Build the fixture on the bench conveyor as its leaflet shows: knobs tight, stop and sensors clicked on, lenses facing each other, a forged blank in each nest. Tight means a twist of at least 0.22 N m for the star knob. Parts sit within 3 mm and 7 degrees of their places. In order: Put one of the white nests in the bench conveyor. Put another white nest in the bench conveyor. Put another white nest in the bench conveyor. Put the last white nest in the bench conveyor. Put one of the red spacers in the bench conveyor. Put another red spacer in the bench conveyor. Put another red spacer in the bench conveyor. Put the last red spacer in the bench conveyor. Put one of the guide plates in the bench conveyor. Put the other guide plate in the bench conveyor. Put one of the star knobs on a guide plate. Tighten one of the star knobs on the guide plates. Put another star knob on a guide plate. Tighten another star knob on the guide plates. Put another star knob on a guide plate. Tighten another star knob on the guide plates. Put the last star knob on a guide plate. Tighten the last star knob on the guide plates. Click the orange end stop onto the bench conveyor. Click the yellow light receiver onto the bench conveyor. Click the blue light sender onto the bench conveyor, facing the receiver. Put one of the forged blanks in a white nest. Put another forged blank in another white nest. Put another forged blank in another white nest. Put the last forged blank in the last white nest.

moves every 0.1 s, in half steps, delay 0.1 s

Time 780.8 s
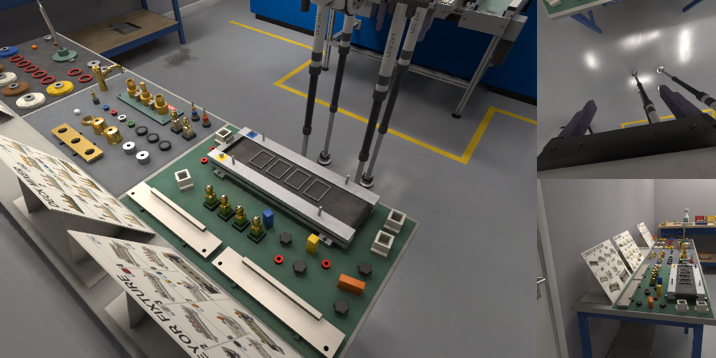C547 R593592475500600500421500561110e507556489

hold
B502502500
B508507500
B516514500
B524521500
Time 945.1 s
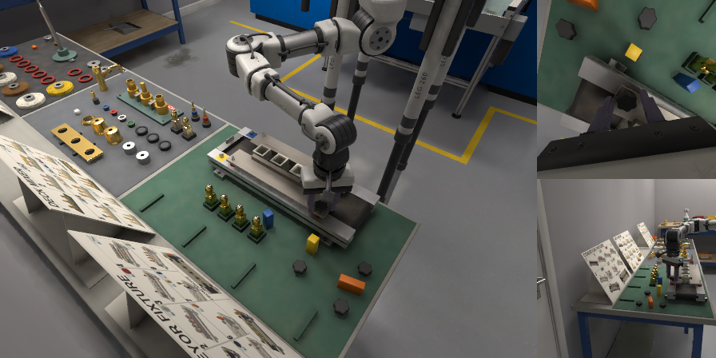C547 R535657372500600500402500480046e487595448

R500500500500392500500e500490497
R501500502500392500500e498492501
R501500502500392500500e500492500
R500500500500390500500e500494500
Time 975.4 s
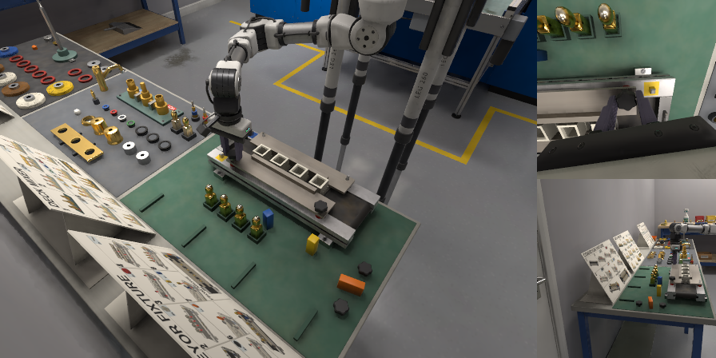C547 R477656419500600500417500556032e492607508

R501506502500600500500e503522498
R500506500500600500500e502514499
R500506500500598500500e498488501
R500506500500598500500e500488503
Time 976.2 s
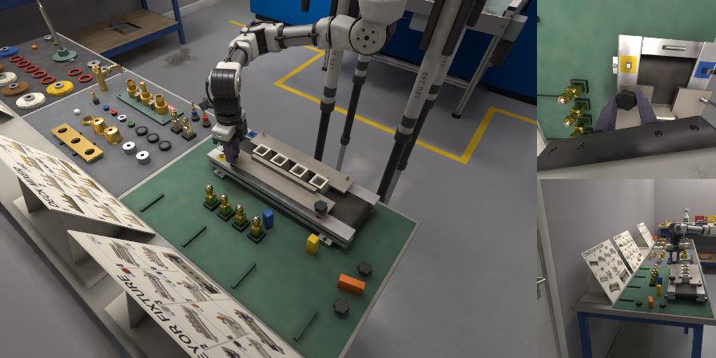C547 R476656419500600500545500589032e492610507

R499504498500598500500e498488501
R499504498500592500500e500504500
R500504500500560500500e503510500
hold
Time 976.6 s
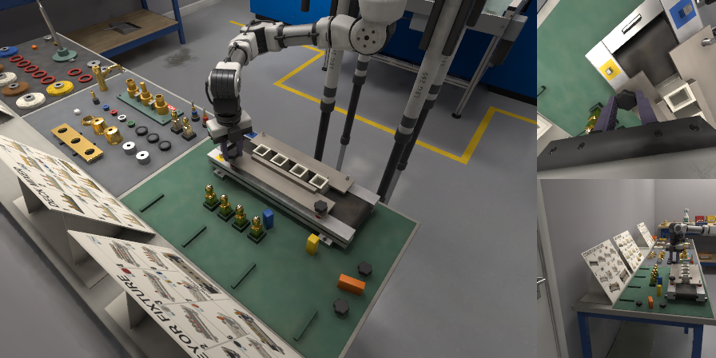C547 R476656419500600500592500540032e492609507

hold
hold
R500504500500500500515
R500504500500500500513
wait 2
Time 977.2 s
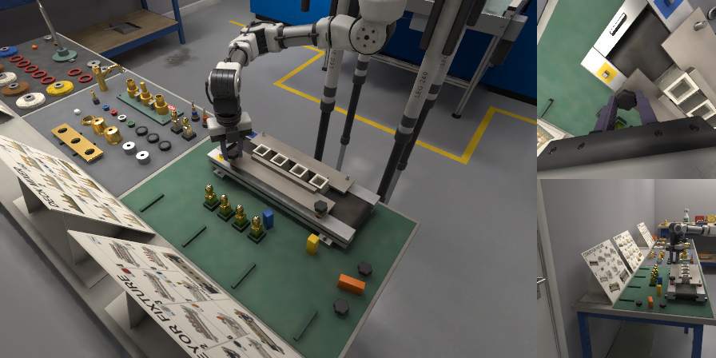C547 R476656419500600500595500530032e492609507

hold
R500500500
R500500500500492500500
R500500500500456500500
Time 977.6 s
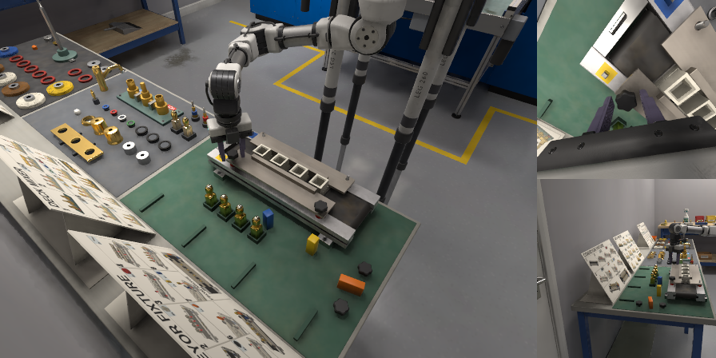C547 R476657419500600500595500530045e492609507

R500500500500416500500e497484502
R500498500500394500500e495478504
R500498500500390500500e495480504
R500500500500392500500e497482502
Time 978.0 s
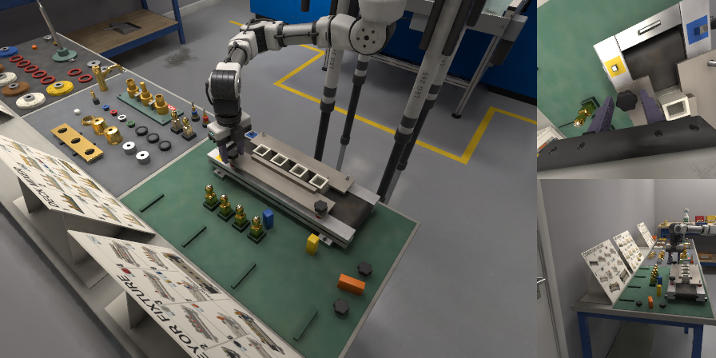C547 R476656419500600500568500573045e491607507

R500500500500392500500e498482501
R500500500500390500500e498482501
R498500501500390500500e498484501
R500500500499392498500e498486501
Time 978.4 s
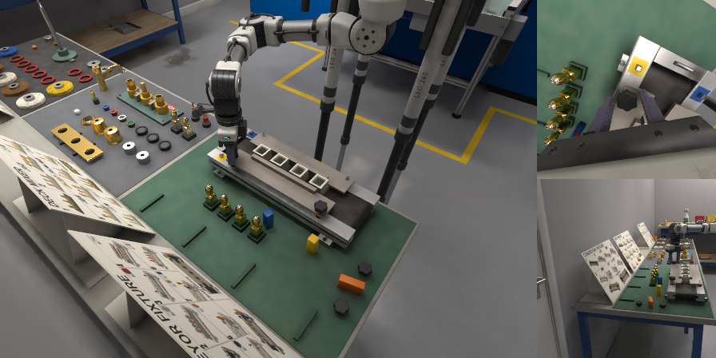C547 R476656418500600500494500600045e491603508

R500500500500392500500e497486500
R500500500500392500500e497486500
R502500499500392500500e499488498
R500500500500390500500e499488498
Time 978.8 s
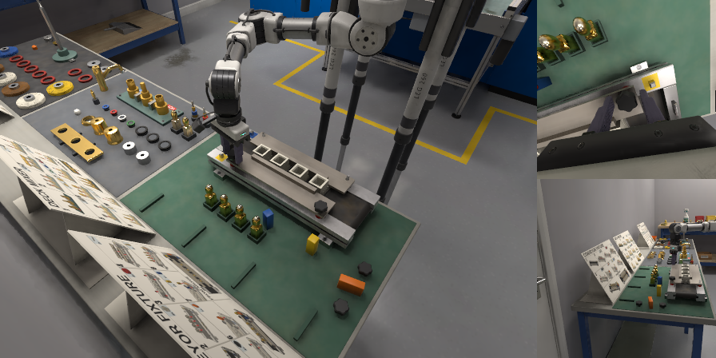C547 R477656418500600500424500565045e490600508

R498500501500390500500e498488501
R498500501500392500500e498488501
R499500498500392500500e499488498
R500500500500392500500e499490498
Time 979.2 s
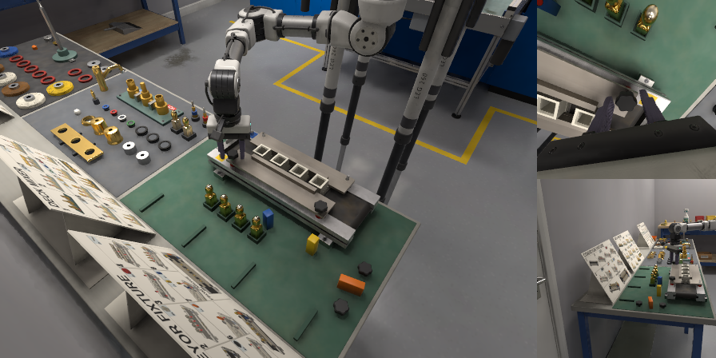C547 R476656419500600500401500490045e490597508

R500500500500392500500e499490498
R500500500500390500500e499492498
R500498500500390500500e499490498
R500500500500392500500e499492498
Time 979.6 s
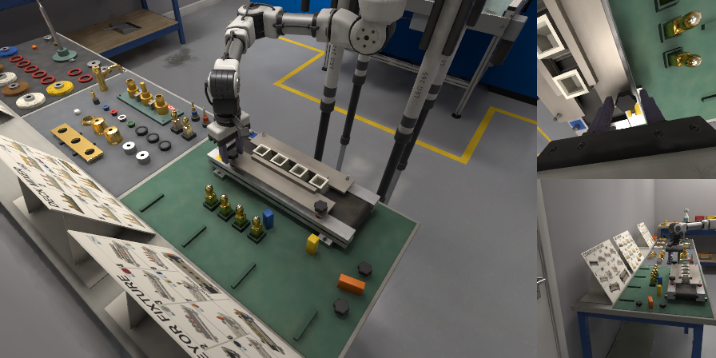C547 R476656419500600500438500421045e490595508

R500500500498392501500e500490500
R500500500498390501500e500492500
R501500502500390500500e500494500
R500500500500392500500e500494500
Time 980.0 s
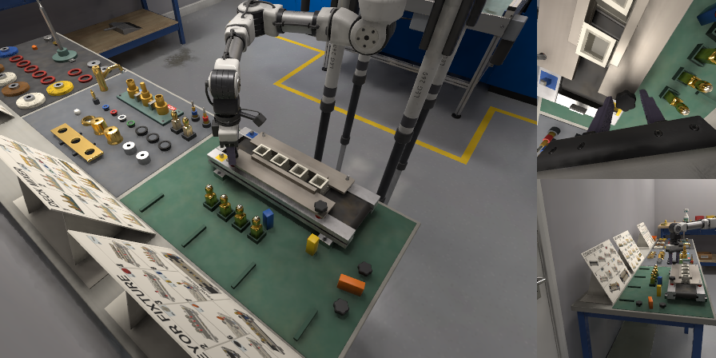C547 R476656419500600500514500401045e490593508

R500500500500400500500e500494500
R500500500500436500500e499496498
R500500500500476500500
hold
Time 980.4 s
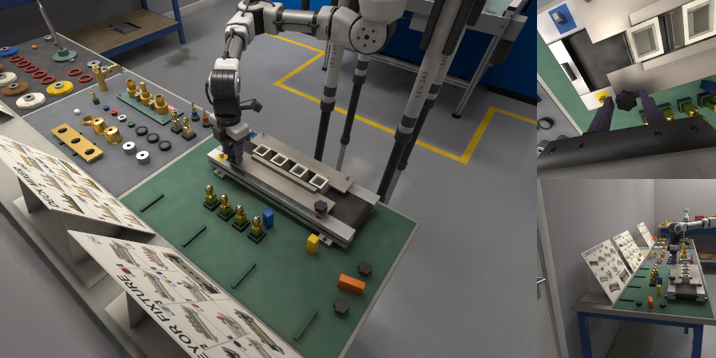C547 R476656419500600500573500431045e490592508

R500498500500500500493
R500500500
hold
R500500500500500500493
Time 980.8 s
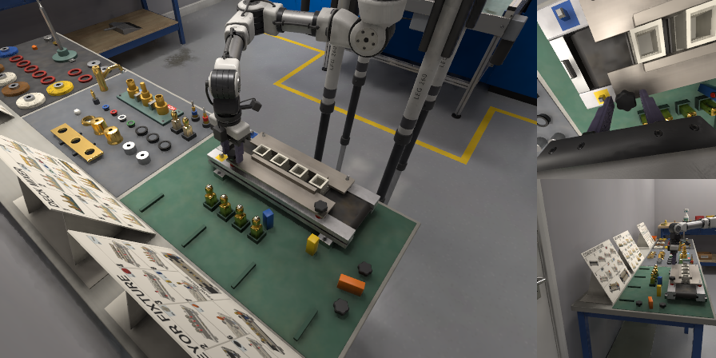C547 R476656419500600500574500433041e490592508

R500500500500500500493
R500500500500500500493
hold
hold
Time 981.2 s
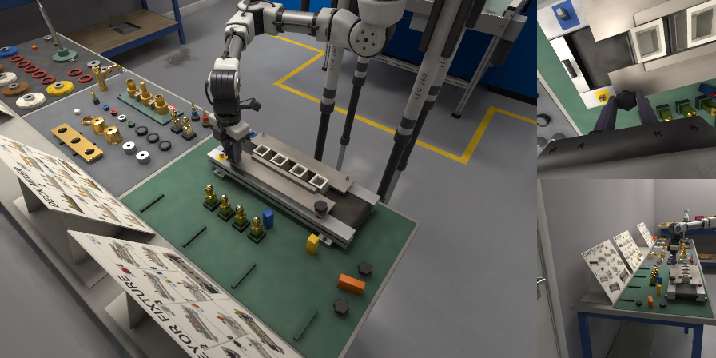C547 R476656419500600500574500433033e490592508

R500500500500508500493
R500500500500546500500
R500500500500586500500
R502500499500604500500e501506502
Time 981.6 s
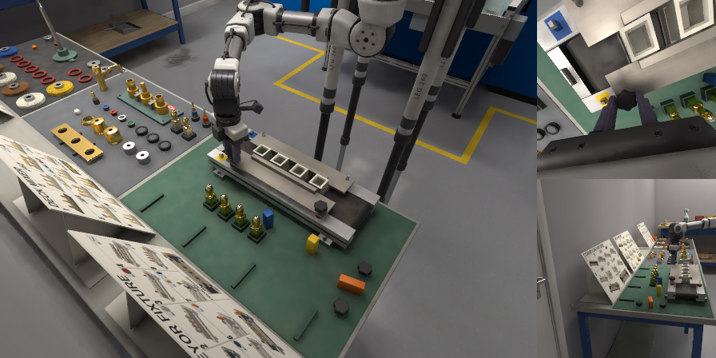C547 R476656419500600500557500418032e490592508

R502500499500608500500e500500500
R502502499500610500500e500504500
R502502499500610500500e500510500
R502502499500608500500e501508502
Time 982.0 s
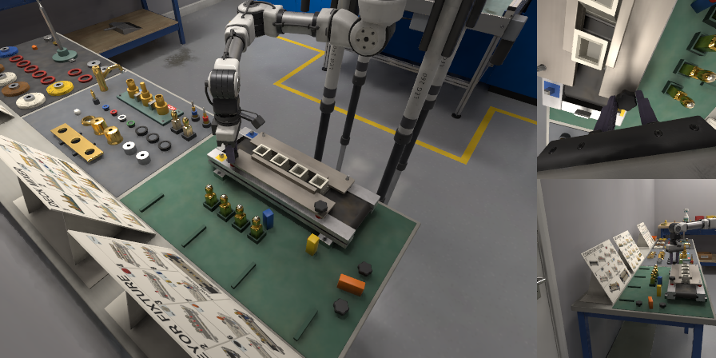C547 R476656419500600500481500402032e490594508

R502502499500608500500e501510502
R502502499500608500500e500510497
R500502497500610500500e500512497
R500502497500610500500e500512497
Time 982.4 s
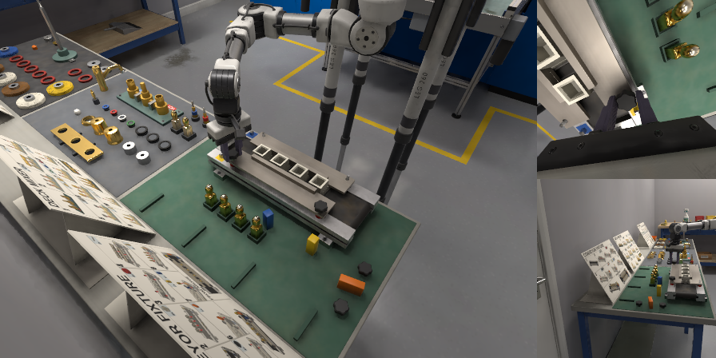C547 R476656419500600500416500446032e490595508

R500502497500608500500e500512497
R500502497500608500500e500512497
R500502497500610500500e500512497
R500502497500610500500e500512497
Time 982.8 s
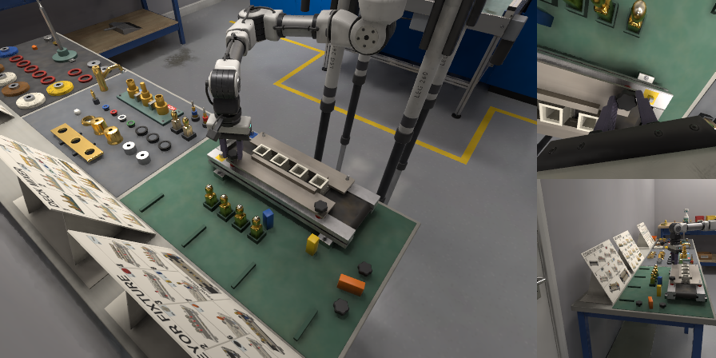C547 R477656419500600500403500523032e490598508

R500500497500608500500e500514497
R500500497500608500500e500514497
R499500496500608500500e500514497
R499500496500610500500e500514497
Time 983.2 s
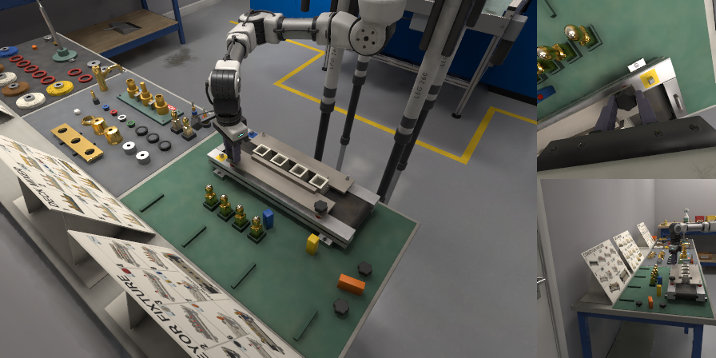C547 R477656419500600500449500586032e491601508

R498500497500610500500e500514497
R499500498500608500500e503516498
R499500498500608500500e503516498
R499500498500610500500e502516496
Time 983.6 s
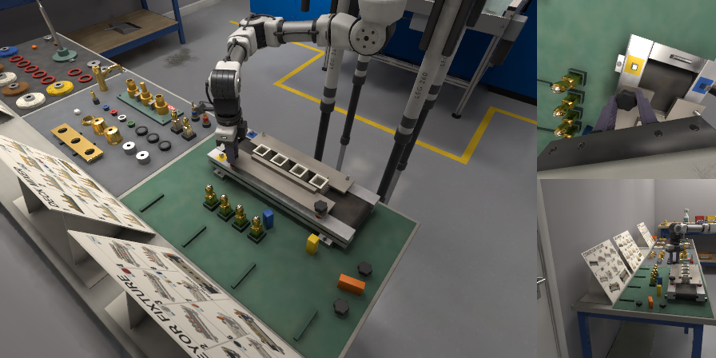C547 R476656419500600500527500596032e491604508

R499500498500610500500e502520496
R499500498500608500500e502520496
R499500498500602500500e502518496
R499500498500564500500
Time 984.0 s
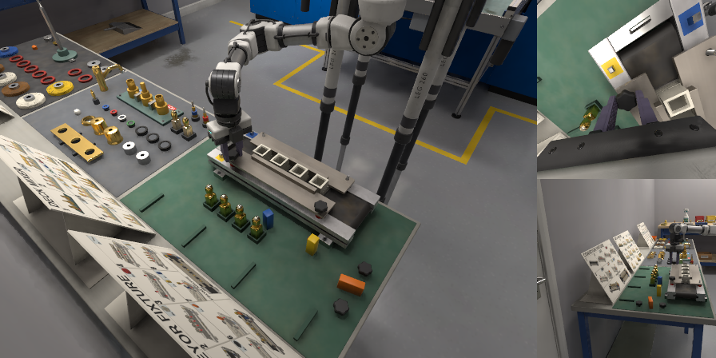C547 R476656419500600500588500548032e492608507

R499500498500524500500
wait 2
R500500500500500500515
R500500500500500500513
R500500500500498500500
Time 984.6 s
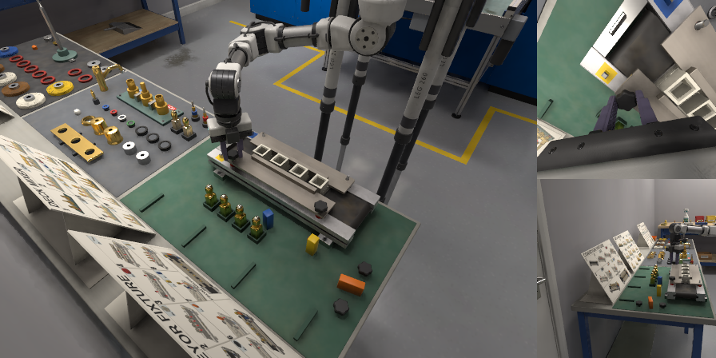C547 R476656419500600500596500529032e492609507

hold
hold
hold
R500500500500492500500
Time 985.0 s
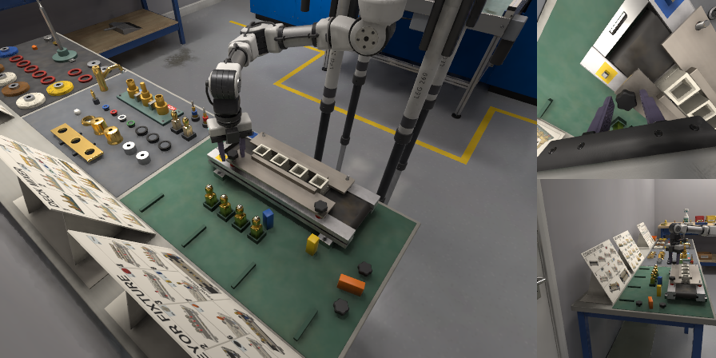C547 R476656419500600500595500530045e492609507

R500500500500456500500
R500500500500416500500e497482502
R500500500500396500500e497476502
R500500500500392500500e497480502
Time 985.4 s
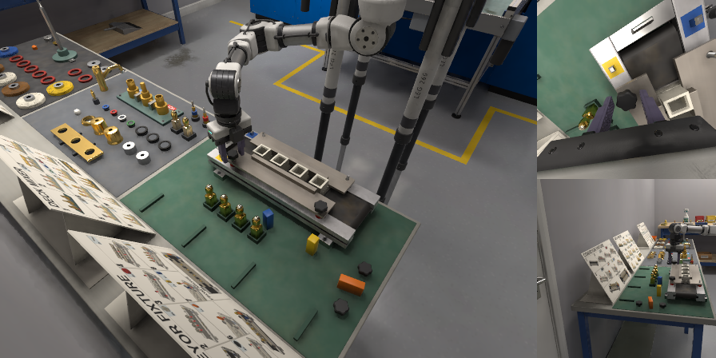C547 R476656418500600500568500573045e491606507

R500500500500390500500e497482502
R500500500500390500500e497484502
R500498500500392500500e498484501
R500500500500392500500e498484501
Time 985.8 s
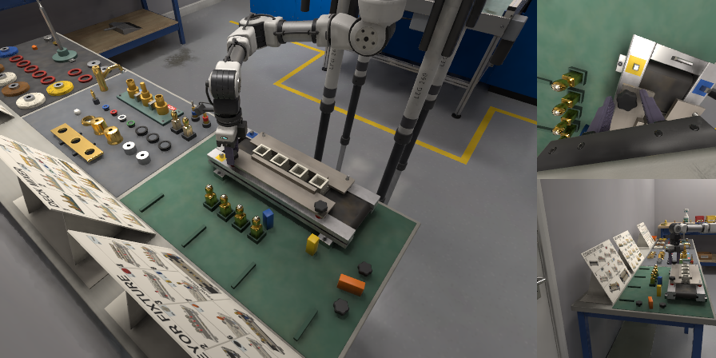C547 R476656418500600500494500600045e491603508

R500500500500390500500e498484501
R500502500500390500500e498488501
R500500500500392500500e498486501
R500500500500392500500e498486501
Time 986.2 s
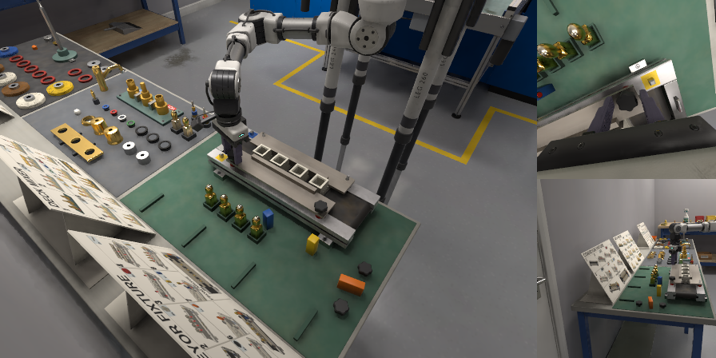C547 R476657418500600500431500572045e491600508

R500500500500392500500e498488501
R500500500500392500500e499488498
R500500500500390500500e499488498
R500500500500390500500e499488498
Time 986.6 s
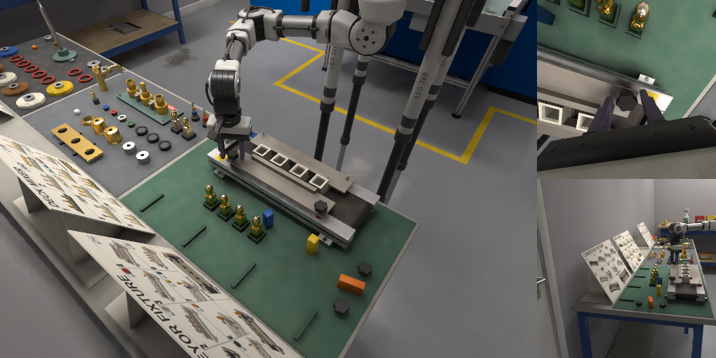C547 R477656418500600500400500500045e490598508

R501502502500392500500e499492498
R500500500500392500500e499490498
R500500500500392500500e499490498
R500498500500390500500e499490498
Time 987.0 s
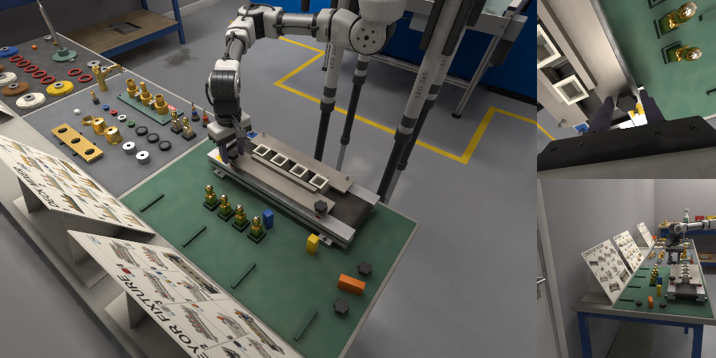C547 R477657419500600500431500428045e490595508

R500500500500390500500e500492503
R500500500498392501500e500492500
R500500500500392500500e499492498
R498500501500392500500e499492498
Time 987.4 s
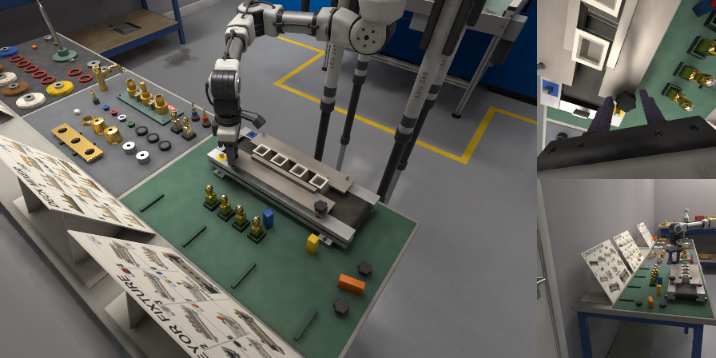C547 R477657419500600500504500400045e490593508

R498500501500390500500e500494500
R500498500500398500500e500494500
R500500500500436500500e500498500
Re502500503
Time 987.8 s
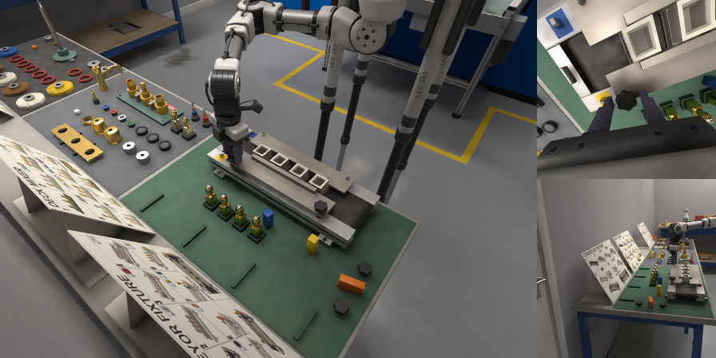C547 R476657419500600500573500432045e490592508

hold
R500500500500500500493
hold
hold
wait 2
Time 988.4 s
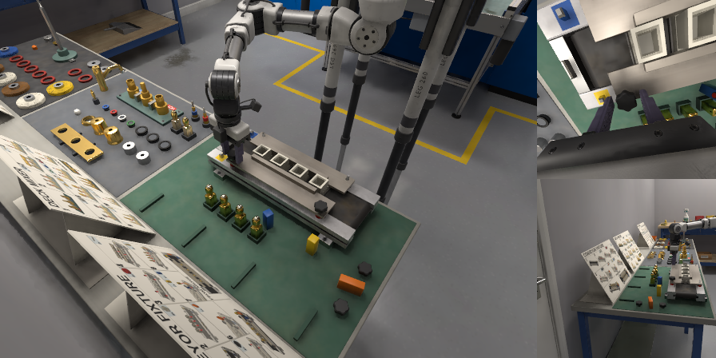C547 R476657419500600500574500433045e490592508

R500498500500500500493
hold
R500500500500500500493
hold
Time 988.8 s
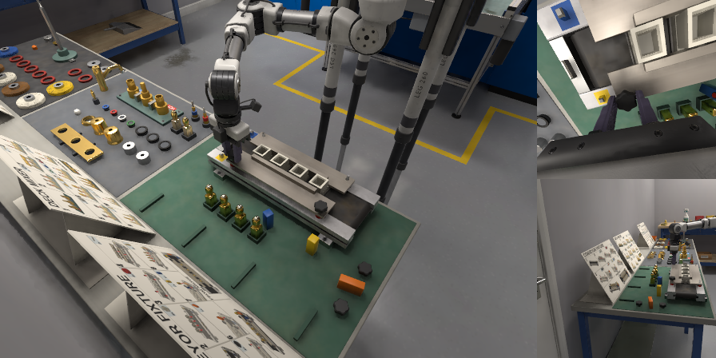C547 R476657419500600500574500433033e490592508

R500500500500500500493
R500500500500508500500
R500498500500544500500
R500498500500584500500e500502500
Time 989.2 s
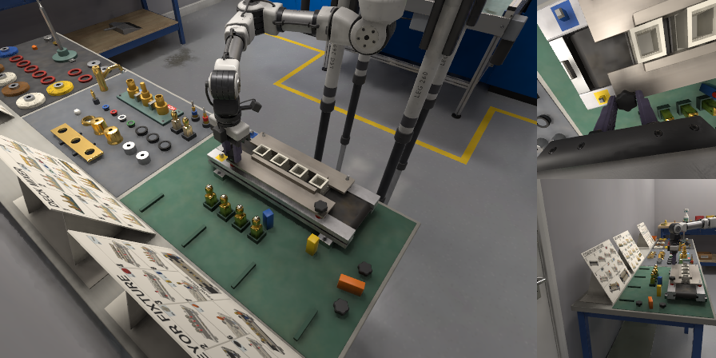C547 R476657419500600500572500431032e490592508

R500498500498606501500e501504502
R500498500498610501500e501504502
R500498500500608500500e500506500
R500498500500608500500e500508500
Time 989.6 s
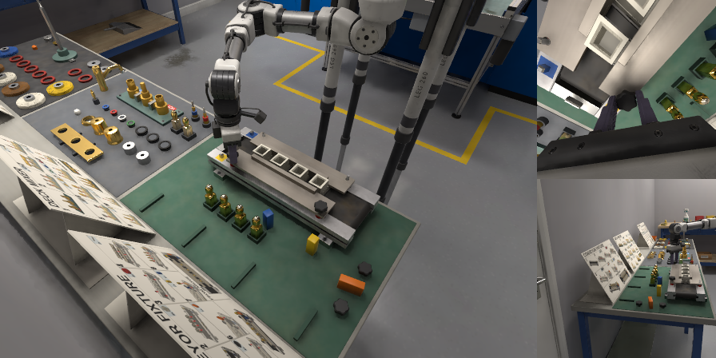C547 R476657419500600500511500401032e490593508

R502500499500610500500e500508500
R502500499500610500500e501508502
R502500499500608500500e501510502
R500500497500608500500e500510500
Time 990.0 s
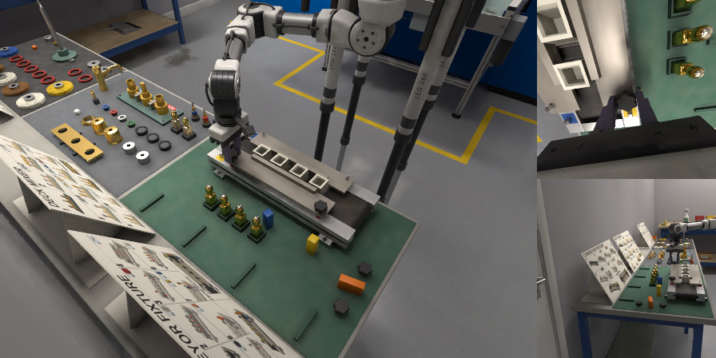C547 R476657419500600500436500423032e490595508

R500500497500608500500e500510500
R500500497500610500500e500510497
R500498497500610500500e502512499
R500498497500608500500e500512497
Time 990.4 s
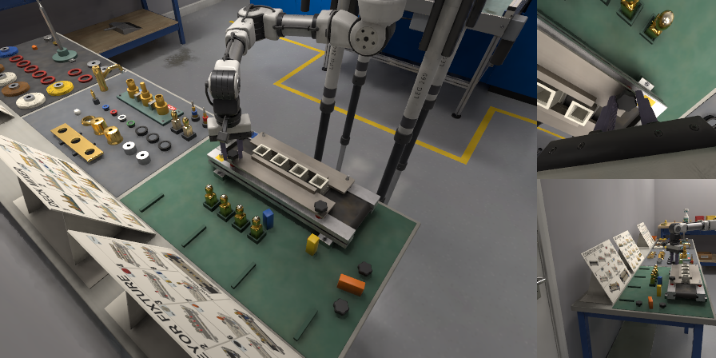C547 R477657419500600500400500493032e490597508

R500498497500608500500e500512497
R500498497500610500500e500512497
R500500497500610500500e502512499
R500500497500608500500e502514499
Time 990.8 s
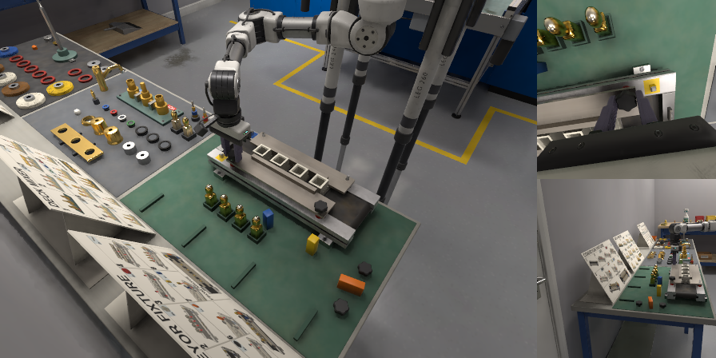C547 R476657419500600500426500567032e491600508

R500500497500608500500e502514499
R500500497501610502500e500516497
R500500497501610502500e500516497
R500500497500608500500e502516496
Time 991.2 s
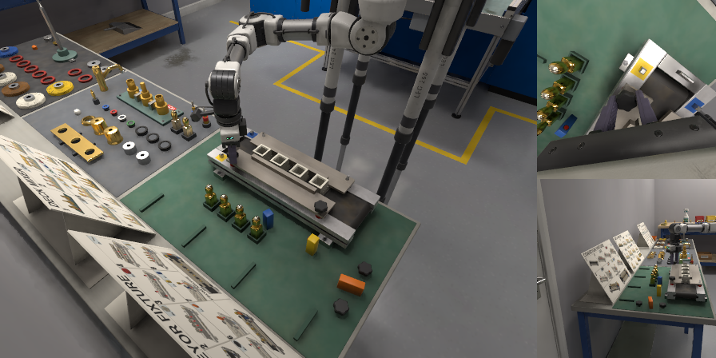C547 R476657419500600500497500600032e491603508

R502500499500608500500e503516498
R500500500500608500500e503518498
R500500500500608500500e502520496
R500500500500602500500e502520496
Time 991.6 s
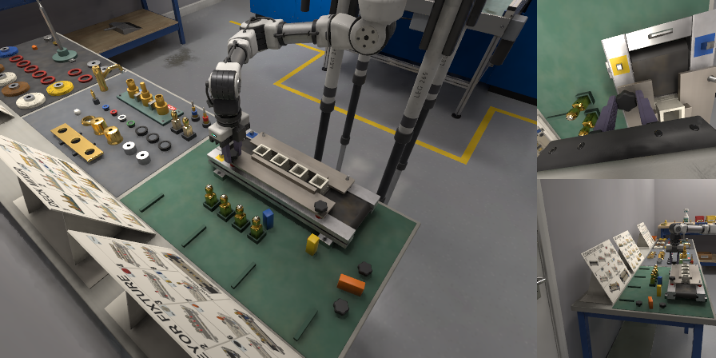C547 R476657419500600500577500564032e492607508

R500500500500566500500e502512496
hold
hold
hold
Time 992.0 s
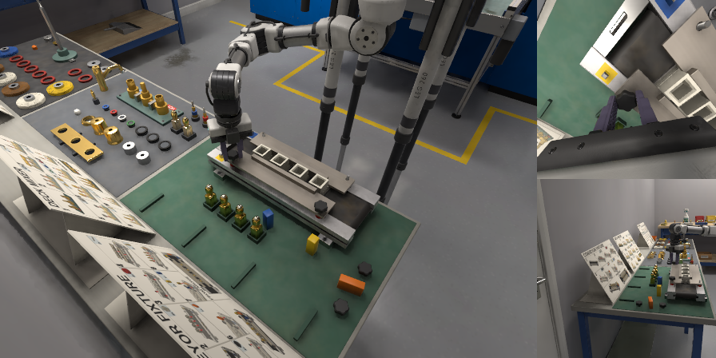C547 R476657419500600500595500530032e492609507

R500500500500500500514
hold
hold
hold
R500500500500492500500
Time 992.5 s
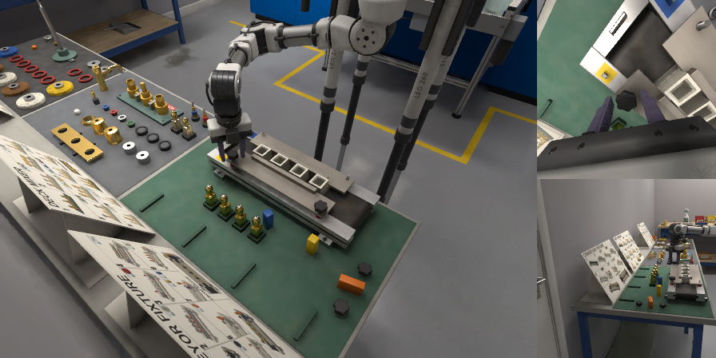C547 R476657419500600500595500530046e492609507

R500500500500456500500
R500500500500416500500e496484501
R500500500500396500500e496478501
R502500499500392500500e496480501
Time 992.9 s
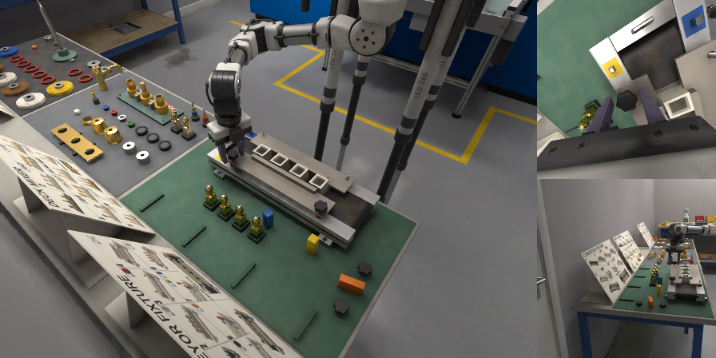C547 R476657419500600500575500566046e492607507

R500500500500390500500e497480500
R500500500500390500500e498484501
R498498501500392500500e498482501
R500500500500392500500e497486500
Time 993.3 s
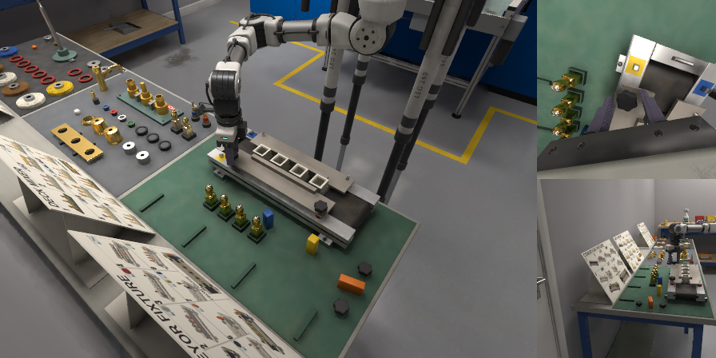C547 R476657418500600500504500600046e491603508

R500500500500390500500e497486500
R500500500500390500500e497486500
R500500500500392500500e498486501
R500500500500392500500e499488498
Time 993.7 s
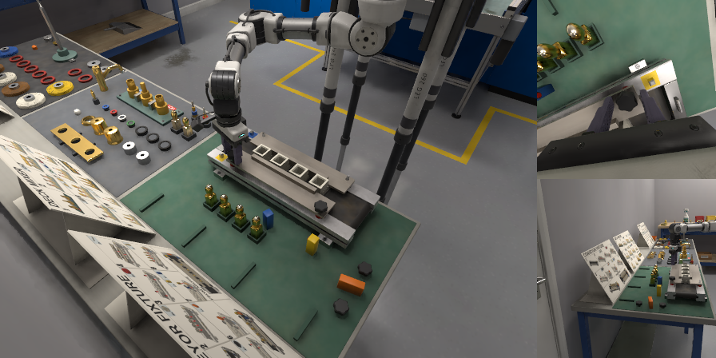C547 R476657418500600500431500572046e491600508

R498500501500392500500e499486498
R498500501500392500500e498486501
R500500500500390500500e498488497
R502500499500390500500e499490498
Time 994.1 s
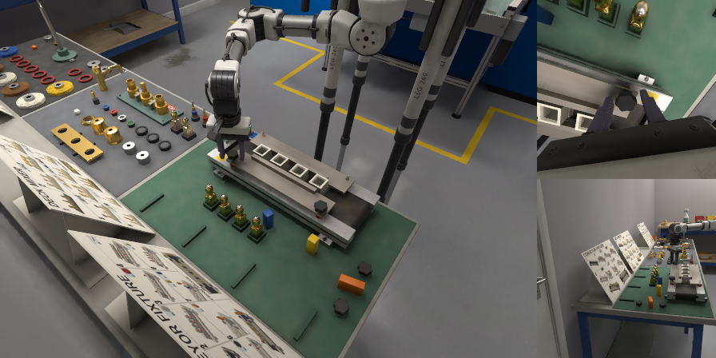C547 R476657419500600500400500500046e490597508

R500500500500392500500e499490498
R501500502500392500500e499490498
R500500500500390500500e499490498
R500500500500390500500e499490498
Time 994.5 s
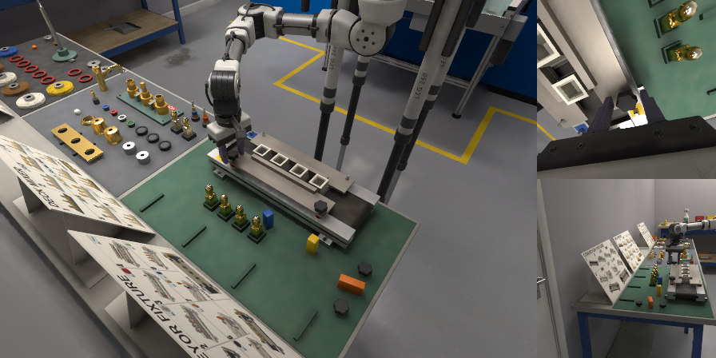C547 R477657419500600500431500428046e490595508

R500500500500392500500e499492498
R500500500500392500500e500494500
R500500500498392501500e501492502
R500500500500392500500e500490503
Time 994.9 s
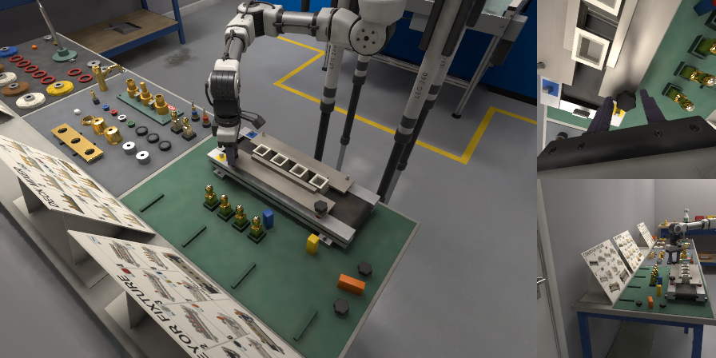C547 R476657419500600500504500400046e490593508

R500500500500390500500e499492498
R499498498500398500500e500496500
R500498500500436500500e500496500
R501502502500476500500e500498500
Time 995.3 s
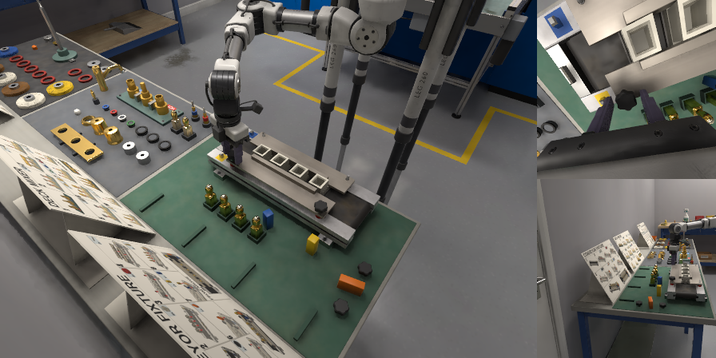C547 R476657419500600500571500430046e490592508

hold
R500500500500502500493
hold
hold
